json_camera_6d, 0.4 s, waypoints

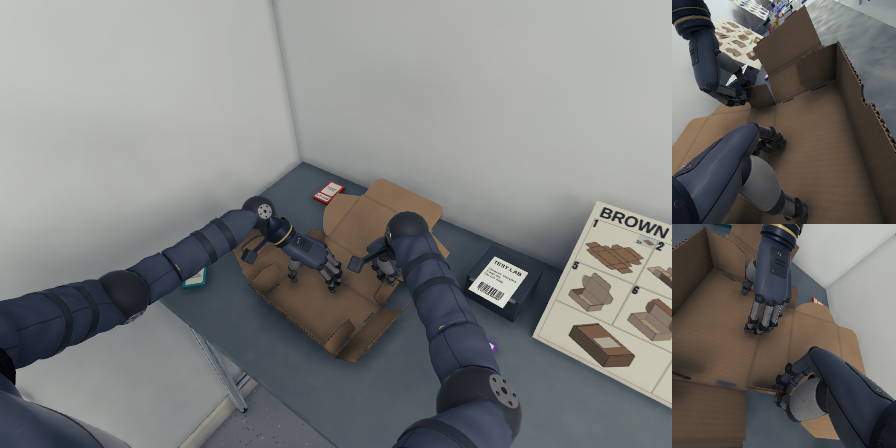R 114 120 918, 25 76 60, -43 -47 77, 0, tips 14 38 123, 24 49 124, 3 57 126, -12 48 122, -27 50 109. L -52 139 1000, 10 71 70, -95 -14 28, 84, tips 16 4 124, 22 -94 126, 5 -95 125, -13 -97 121, -27 -96 107. Base. Camera 1655, -9 -71 -69
{"right": {"position": [0.114, 0.120, 0.918], "rotation": [-0.865, 0.456, -0.209, -0.432, -0.466, 0.772], "gripper": 0.000, "thumb": [0.014, 0.038, 0.123], "index": [0.024, 0.049, 0.124], "middle": [0.003, 0.057, 0.126], "ring": [-0.012, 0.048, 0.122], "little": [-0.027, 0.050, 0.109]}, "left": {"position": [-0.052, 0.139, 1.000], "rotation": [-0.299, 0.690, -0.659, -0.949, -0.141, 0.283], "gripper": 0.084, "thumb": [0.016, 0.004, 0.124], "index": [0.022, -0.094, 0.126], "middle": [0.005, -0.095, 0.125], "ring": [-0.013, -0.097, 0.121], "little": [-0.027, -0.096, 0.107]}, "base": [0.000, 0.000, 0.000]}

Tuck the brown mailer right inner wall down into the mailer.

{"right": {"position": [0.094, 0.131, 0.905], "rotation": [-0.797, 0.604, 0.004, -0.419, -0.556, 0.718], "gripper": 0.000, "thumb": [0.019, 0.061, 0.113], "index": [0.020, 0.038, 0.119], "middle": [0.005, 0.045, 0.120], "ring": [-0.012, 0.048, 0.122], "little": [-0.027, 0.050, 0.109]}, "left": {"position": [-0.054, 0.154, 1.015], "rotation": [-0.295, 0.684, -0.667, -0.952, -0.147, 0.270], "gripper": 0.082, "thumb": [0.015, 0.001, 0.125], "index": [0.021, -0.095, 0.126], "middle": [0.004, -0.096, 0.125], "ring": [-0.013, -0.096, 0.121], "little": [-0.027, -0.097, 0.107]}, "base": [0.000, 0.000, -0.001]}
